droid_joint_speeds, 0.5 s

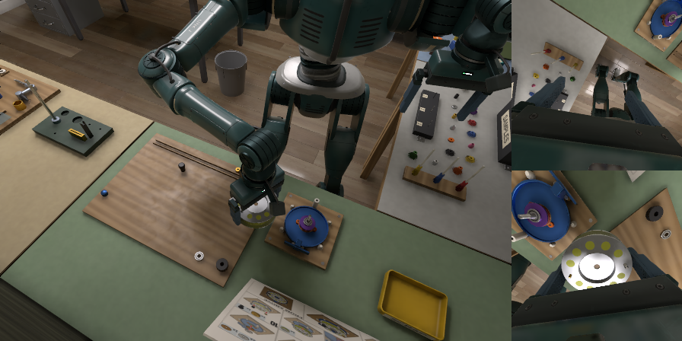R joints 72 30 -80 91 -106 91 10, 486 -121 90, 0 -1 -100, 76 -65 0, 104. L joints 98 65 -72 139 -68 103 -102, 279 221 276, 0 0 -100, 0 -100 0, 110. Torso joints 405. Base. Camera 802 -73 681, -58 -10 -81, -19 98 2

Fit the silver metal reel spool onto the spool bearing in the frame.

[0.01, -0.54, 0.14, -0.24, -0.08, 0.20, 2.00, 0.18, 0.00, 0.00, 0.00, 0.00, 0.00, 0.00, 0.00, 0.00, 0.000, 0.000, 0.000, 0.000]
